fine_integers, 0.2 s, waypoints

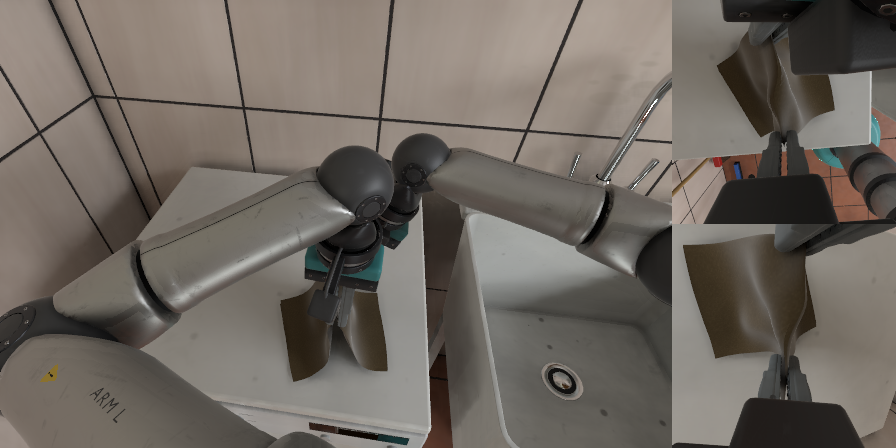R 407 254 102, 3 40 -92, 2 92 40, 6. L 298 247 128, 4 6 -100, -3 -100 -6, 5. Camera 30 215 553, 72 10 -69, 14 -99 1
40685,25436,10174,434,30562,6319,585,29804,24671,12786,-30797,525,-627,489

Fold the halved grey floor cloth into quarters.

42247,24471,15785,1936,29949,6521,572,31375,24828,17633,-29898,1764,-1610,583
